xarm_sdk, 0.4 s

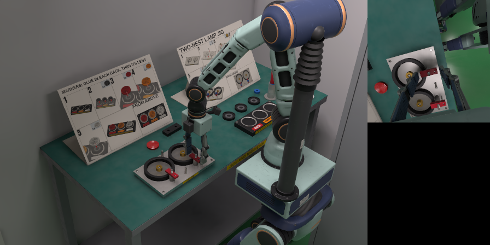R 284 171 951, 0 0 -100, -100 -1 0, 65. Base. Camera -610 1094 2055, 58 -56 -60, -69 -72 1
arm.set_servo_cartesian([284.2, 170.7, 950.6, 180.0, 0.0, -89.6])
arm.set_gripper_position(397)
base.move(0.0, 0.0, 0.0)

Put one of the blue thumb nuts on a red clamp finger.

arm.set_servo_cartesian([300.2, 118.5, 992.9, 179.8, -0.4, -99.0])
arm.set_gripper_position(373)
base.move(-0.1, 0.1, 0.0)
